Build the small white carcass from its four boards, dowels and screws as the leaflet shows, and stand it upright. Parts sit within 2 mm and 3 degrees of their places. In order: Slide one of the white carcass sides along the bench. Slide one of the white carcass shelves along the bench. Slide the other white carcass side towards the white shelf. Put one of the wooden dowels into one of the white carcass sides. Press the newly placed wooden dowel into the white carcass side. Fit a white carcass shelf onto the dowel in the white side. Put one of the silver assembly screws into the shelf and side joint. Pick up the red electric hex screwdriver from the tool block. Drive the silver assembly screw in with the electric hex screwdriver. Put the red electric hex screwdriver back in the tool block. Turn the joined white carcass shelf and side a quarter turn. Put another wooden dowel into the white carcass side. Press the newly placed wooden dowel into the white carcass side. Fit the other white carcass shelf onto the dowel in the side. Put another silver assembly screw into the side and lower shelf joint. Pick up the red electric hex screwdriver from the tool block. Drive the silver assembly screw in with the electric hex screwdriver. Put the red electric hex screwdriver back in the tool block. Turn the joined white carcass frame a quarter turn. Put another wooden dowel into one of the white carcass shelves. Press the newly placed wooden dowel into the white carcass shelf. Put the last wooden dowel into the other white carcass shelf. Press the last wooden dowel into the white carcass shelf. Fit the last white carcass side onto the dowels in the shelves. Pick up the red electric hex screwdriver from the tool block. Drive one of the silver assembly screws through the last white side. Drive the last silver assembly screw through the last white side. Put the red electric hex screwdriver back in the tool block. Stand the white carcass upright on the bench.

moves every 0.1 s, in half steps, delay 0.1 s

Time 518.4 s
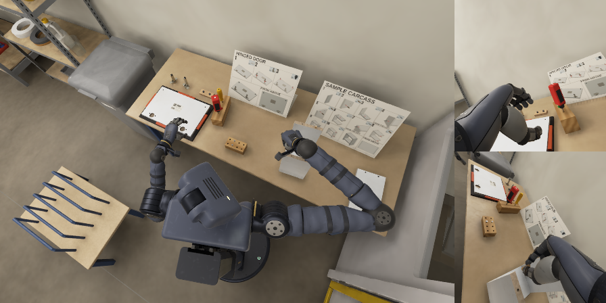C566 R537746360501600505470496595000t515538625i516555626m507545563r490543556l478542551e596707277 L410760401539574555492563422050t515486624i521421625m504421626r487421622l472419609e373792297

R583498447
R573506455e482574433
R559514464
R535522479
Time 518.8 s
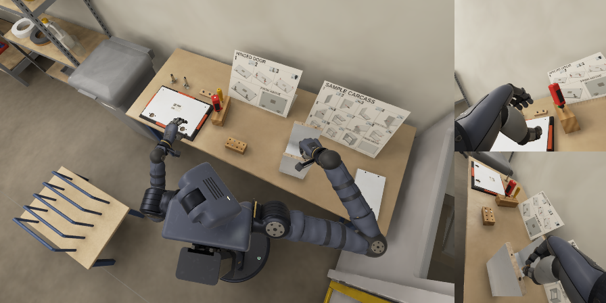C566 R554746350500600505470495595000t515538625i516555626m507545563r490543556l478542551e593725258 L410760400539574555492563422050t515486624i521421625m504421626r487421622l472419609e373792297

R516526493t501509497i501492497
R504518499t501508498i501493498m500500501
Rt501506498i501495498m500499502r500499501l501499501
Rm500499503r500499502l501499502
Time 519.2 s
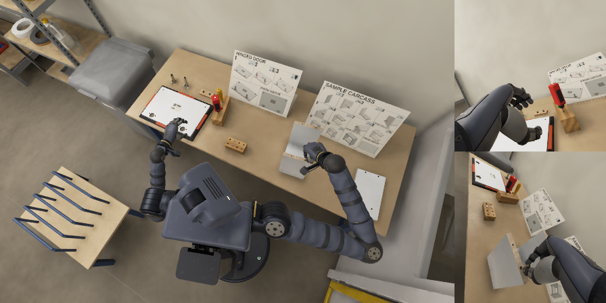C566 R557750348501600504470496595000t515538625i516556626m507545563r490543556l478542551e591730253 L409760401539574555492563422050t515486624i521421625m504421626r487421622l472419609e373792297

Ri501494498m500499503r500499503l501499503
Rm500499503
hold
hold
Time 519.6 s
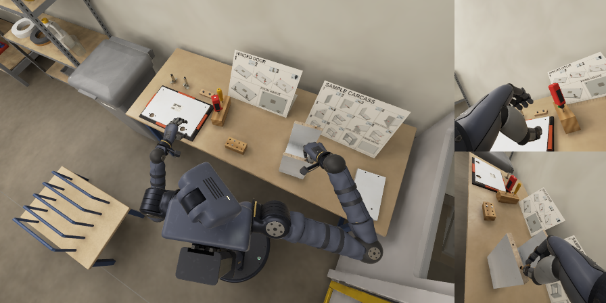C566 R558750348501600504470496595000t515538624i516556626m507544567r490542560l479541554e591730253 L409760401539574555492563422050t515486624i521421625m504421626r487421622l472419609e373792297

R500500500502500500500
hold
R498504500509500498500
R496506499515500495500
R496504499513500497500
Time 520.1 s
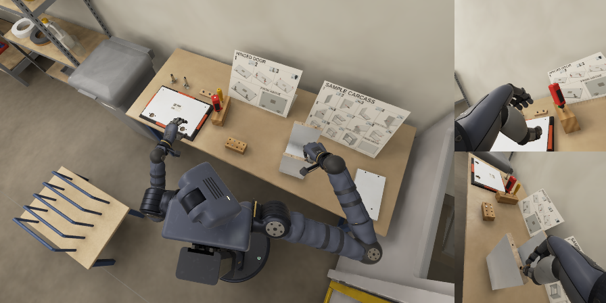C566 R557750348502600507470493595000t515538624i516556626m507543568r490542560l479541554e590731252 L410760401539574555492563422050t515486624i521421625m504421626r487421622l472419609e373792297

hold
hold
hold
hold
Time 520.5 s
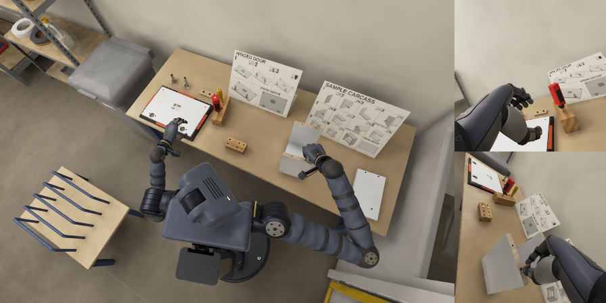C566 R557751348503599513470488595000t515538624i516556626m507543568r490542560l479541554e589733249 L409760400539574555492563422050t515486624i521421625m504421626r487421622l472419609e373792297

hold
R500502498
R500504498
R498506498
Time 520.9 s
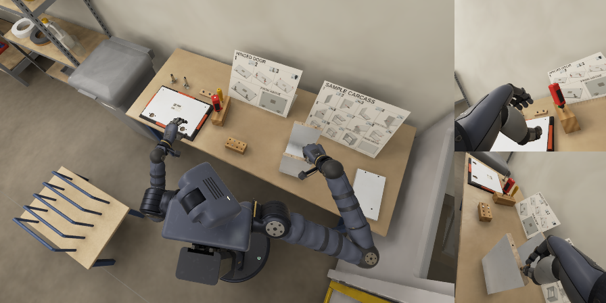C566 R557751348503599513470488595000t515538624i516556626m507543568r490542560l479541554e589733249 L409760400539574555492563422050t515486624i521421625m504421626r487421622l472419609e373792297

R498506500
R500504500
R500504500
hold
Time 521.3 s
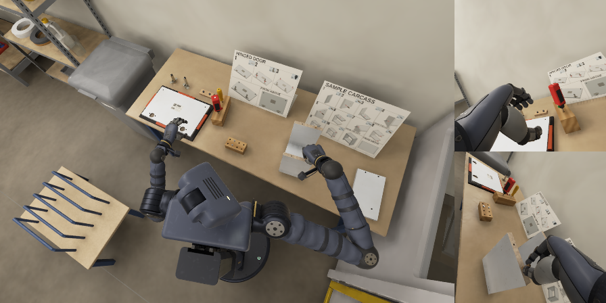C566 R557752348503599513470488595000t515538624i516556626m507543568r490542560l479541554e589734248 L409760400539574555492563422050t515486624i521421625m504421626r487421622l472419609e373792297

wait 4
R500502500
R500504500
R500506500
Rt500504499i501495499
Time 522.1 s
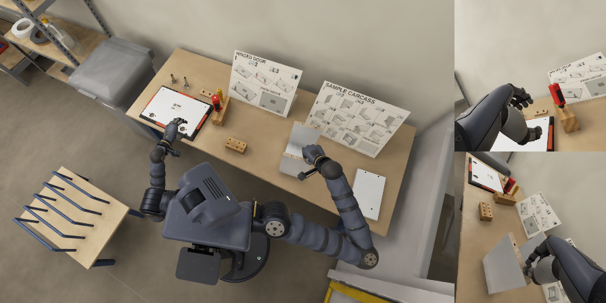C566 R557753348503599513470488595000t516539624i516556626m507543568r490542560l479541554e589734248 L409760400539574555492563422050t515486624i521421625m504421626r487421622l472419609e373792297

Rt500501500i500499500
Rt500498500i500502500
Rt500497500i500503500
Rt499496500i499504500
Rt499495500i499505500
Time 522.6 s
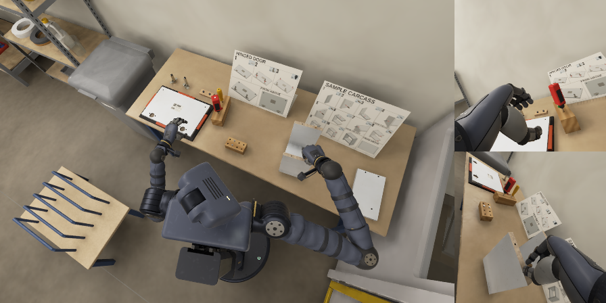C566 R557753348503599513470489595000t516538624i516557626m507544568r490542560l479541554e589734248 L409760400539574555492563422050t515486624i521421625m504421626r487421622l472419609e373792297

R500500500t500490500i499510499m500500502r500500502l500500502
Rm500501503
Rt500494500m500501503
Ri500501500m500500502r500500502l500500502
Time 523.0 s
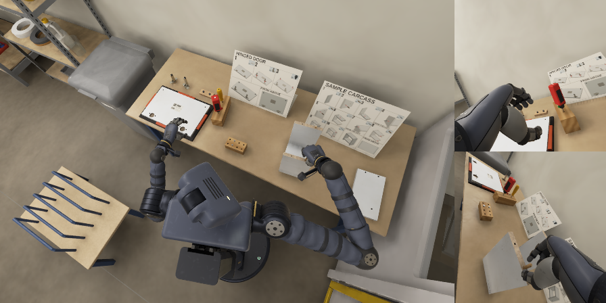C566 R557753348503599513470489595011t516529624i515566625m507544570r490542561l479541556e588734248 L409760400539574555492563422050t515486624i521421625m504421626r487421622l472419609e373792297

R500498500m499500502
R500488500m499500502r500500502l500500502
R500478500m500500502r500500502e504500511
R500474500l500499501e505500515
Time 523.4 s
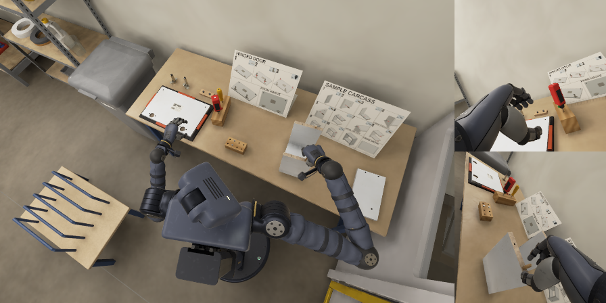C566 R557752348503599513470489595014t515526624i515567625m506544572r490542563l478541558e589734248 L410760401539574555492563422050t515486624i521421625m504421626r487421622l472419609e373792297

R500476498m500500502r500499501
R503482495493500503500m500500501r500499501
R506488489487500503500l501499501
R510494484483500502500r500499501
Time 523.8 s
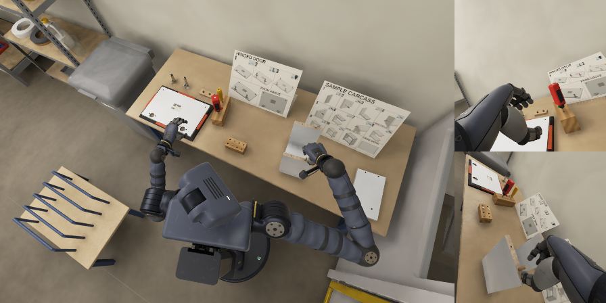C566 R557747347502599511470490595014t515526624i515567625m506544574r490541565l478540559e590733251 L409760401539574555492563422050t515486624i521421625m504421626r487421622l472419609e373792297

R508498481483500504500
R506500489489500504500
R503504497
hold
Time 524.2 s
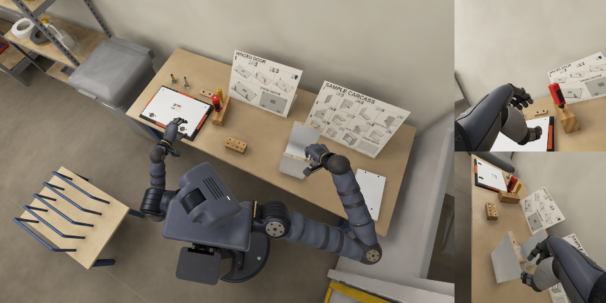C566 R559747344500600500470500595014t515526624i515567625m506544574r490540566l479539560e591731252 L409760401539574555492563422050t515486624i521421625m504421626r487421622l472419609e373792297

hold
hold
R498504500
R498510500500498500500
R500512498
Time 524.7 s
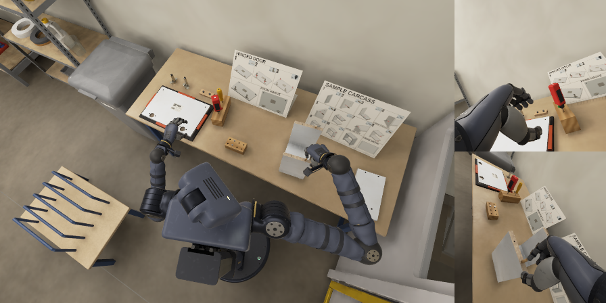C566 R559747344500600500470500595014t515526624i515567625m506544574r490540566l479539560e591731252 L409760401539574555492563422050t515486624i521421625m504421626r487421622l472419609e373792297

R500510498
R500510498
R500514498
R502516498498500500500
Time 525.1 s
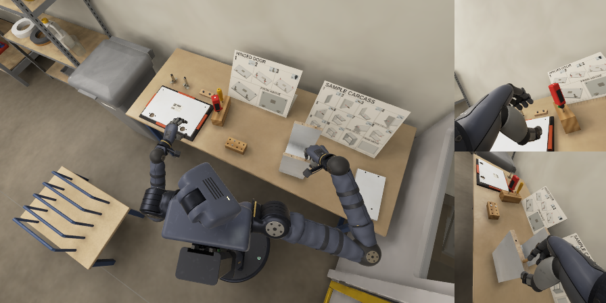C566 R559749343499600500469499595014t515526624i515567625m506544574r490540566l479539560e590731251 L409760400539574555492563423050t515486624i521421625m504421626r487421622l472419609e373792297

R502518498
R502520498i499500500
R503524497
R503526497496500499500i499501501
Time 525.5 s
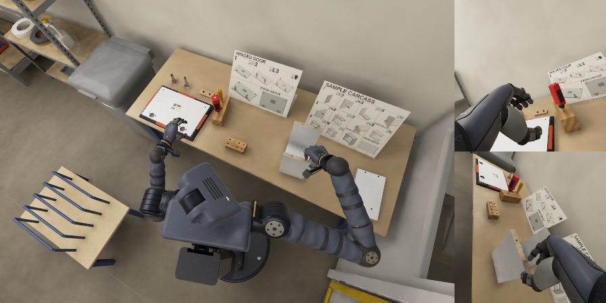C566 R559750344500600501469499595014t515526624i515567625m506544574r490540566l479539560e590732250 L409760400539573555492563423050t515486624i521421625m504421626r487421622l472419609e373792297

R505528497i500501501
R505530497
R505532497e497510497
R505536495
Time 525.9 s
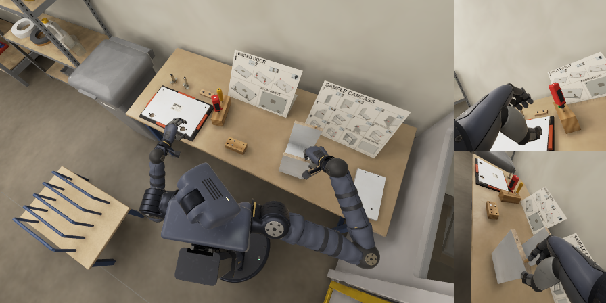C566 R559751344500600503469497595014t515526624i515566625m506544574r490540566l479539560e589732249 L409760400539573555492563423050t515486624i521421625m504421626r487421622l472419609e373792297

R505538495i500502502
R505540495
R505542495
R507546495
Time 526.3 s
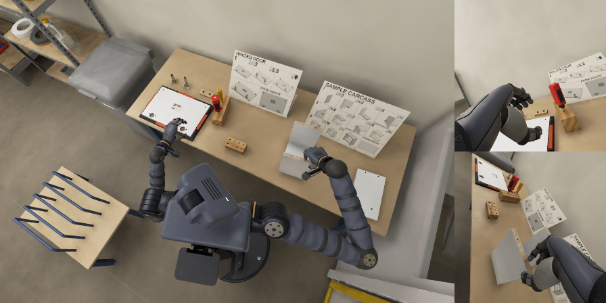C566 R559753344500600504470496595014t515526624i515566625m506544574r490540566l479539560e589734248 L409760400539573555492563423050t515486624i521421625m504421626r487421622l472419609e373792297

R507548495i500503501
hold
Ri500504502
hold
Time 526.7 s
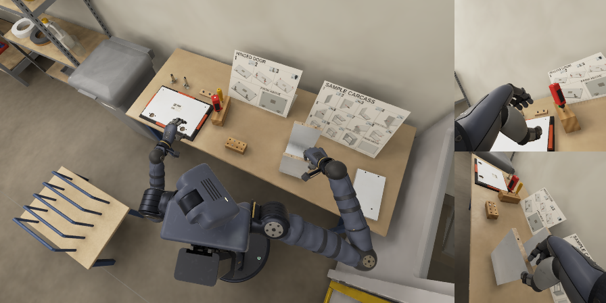C566 R558753344500600505470495595014t515526624i515566625m506544574r490540566l479539560e588735248 L409760400539573556492563423050t515486624i521421625m504421626r487421622l472419609e373792297

hold
R507532495i500505502 L492476500500506498500
R507522495 L476450497501510496500
R506508499 L466430497499510496500
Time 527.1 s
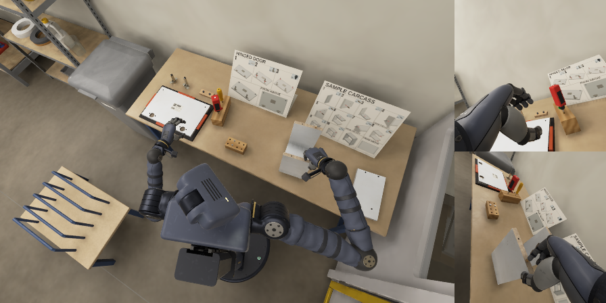C566 R559753343500600504469496595014t515526624i515568626m506544574r490540566l479539560e588735248 L407756399542573555491563423050t515486624i521421625m504421626r487421622l472419609e371791297

R504492501 L464418496499510496500
R502470502 L468410497499508496500
R500452502i500499499e513482525 L474406498497506497500
R498466500i500497499 L480406500497504497500
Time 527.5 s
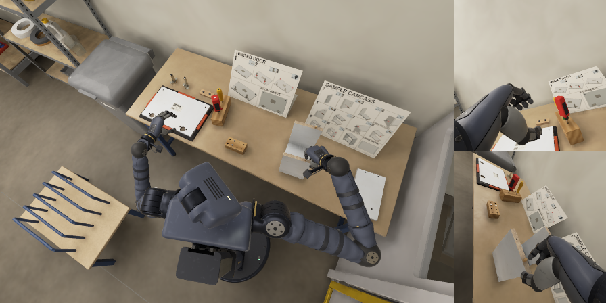C566 R559749343500600500469500595016t515526624i515571627m506544574r490540566l479539560e590732250 L400738398548572551488563423050t515486624i521421625m504421626r487421622l472419609e357783307

R498488500i500497499 L485404501497500497500
L494404501497500497500
L502404502497498497500
L507404504e467414565
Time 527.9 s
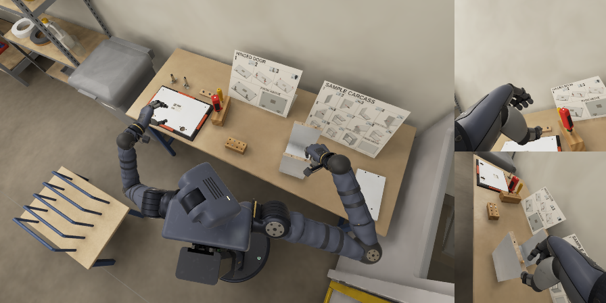C566 R559746343500600500469500595014t515526624i515568626m506544574r490540566l479539560e591731252 L397716398549572548488561421050t515486624i521421625m504421626r487421622l472419609e346768323

L513404505500498500500e475410560
L520404504500496500500e478404555
L526406504502494500500e486402552
L532410503503494503500e500406555
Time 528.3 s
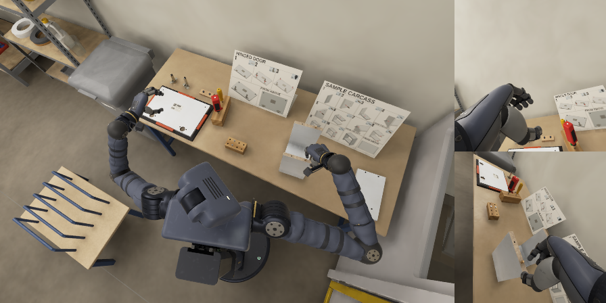C566 R559746343500600500469500595014t515526624i515568626m506544574r490540566l479539560e591730252 L401695400548573549490560420050t515486624i521421625m504421626r487421622l472419609e339747336

L536412502505492505500e515414561
L536422502507492508500e533422563
L533438501506492510500e535436553
L520464500e519462527
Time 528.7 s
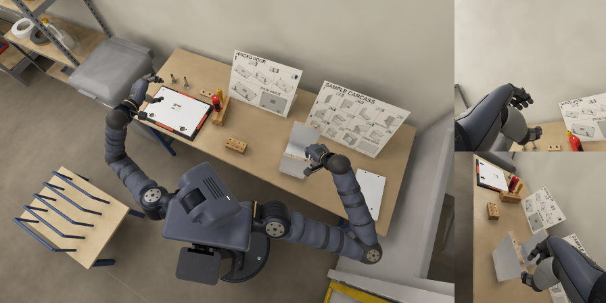C566 R559746343500600500469500595014t515526624i515568626m506544574r490540566l479539560e591730252 L408677400541574554492562422050t515486624i521421625m504421626r487421622l472419609e342727349

Le507488508
L498498500502500500500
hold
hold
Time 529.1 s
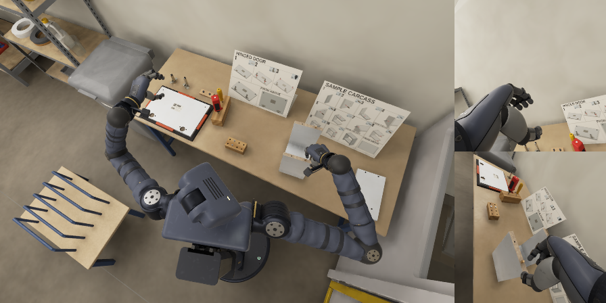C566 R559746343500600500469500595014t515526624i515568626m506544574r490540566l479539560e591730252 L409674401539574555492563422050t515486624i521421625m504421626r487421622l472419609e345722353

hold
R502500500
L500502498
R500500502
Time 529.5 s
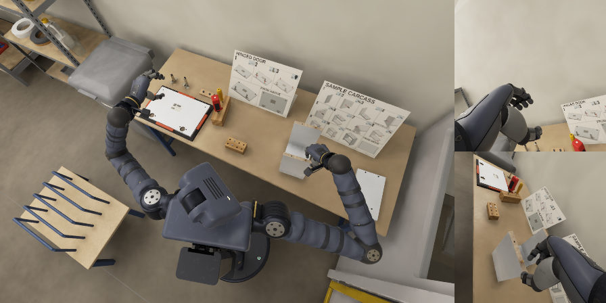C566 R559746343500600500469500595014t515526624i515568626m506544574r490540566l479539560e591730252 L410675401539574555492563422050t515486624i521421625m504421626r487421622l472419609e345722353

hold
hold
hold
B500500499
B502500494
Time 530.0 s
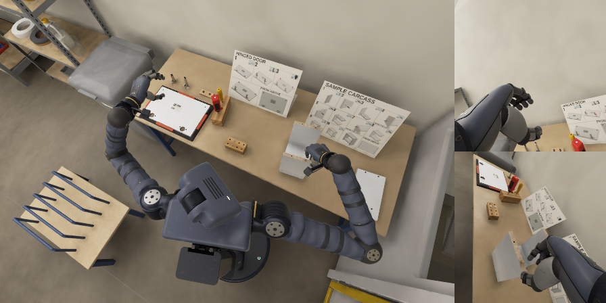C566 R559746343500600500469500595014t515526624i515568626m506544574r490540566l479539560e591730253 L410675400539574555492563422050t515486624i521421625m504421626r487421622l472419609e345723353

B504500487
B505500480
R502502500 B507500474
B509500467
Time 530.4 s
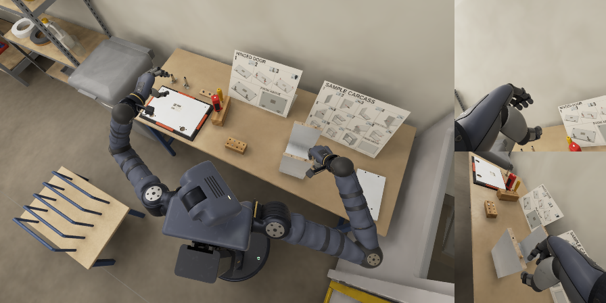C566 R562746340500600500474500596014t515526624i515568626m506544574r490540566l479539560e591730249 L416675404541574554488563423050t515486624i521421625m504421626r487421622l472419609e348723358

R502500498 L502500500 B510500461
B511499455
B513499450
B515499446
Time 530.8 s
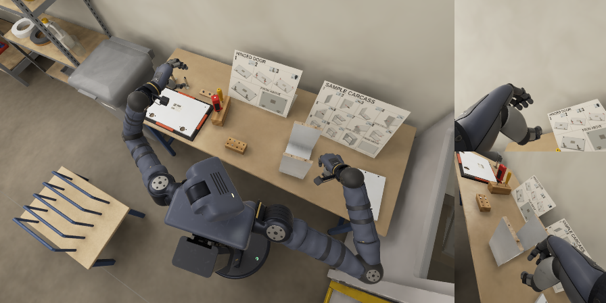C566 R572746331500600500486500599014t515526624i515568626m506544574r490540566l479539560e588730238 L434675413548574548479563425050t515486624i521421625m504421626r487421622l472419609e360723374

L502500500 B517499441
R500500500500502500500 L502500500 B518499436
B518499431
B519499428
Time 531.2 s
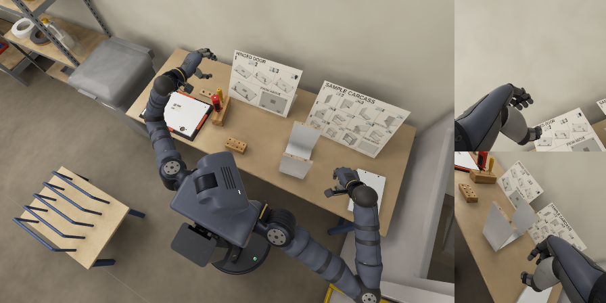C566 R583746315500600500506500600014t515526624i515568626m506544574r490540566l479539560e582730221 L464675421556574538465563430050t515486624i521421625m504421626r487421622l472419609e383722397

R501500496 B520499425
L502500498 B521498422
L502500500 B522498419
B522498419
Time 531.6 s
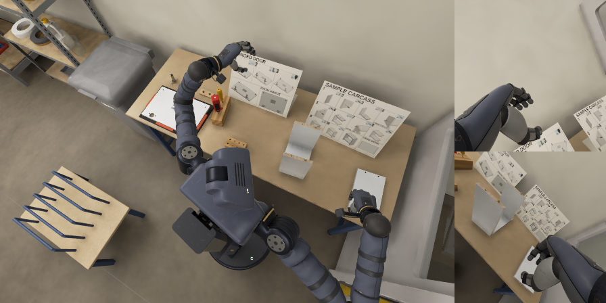C566 R593746292500600500529500596014t515526624i515568626m506544574r490540566l479539560e570731202 L502675424563574524450563441050t515486624i521421625m504421626r487421622l472419609e417722418

B522498419
B523498417
B523498417
B522498417
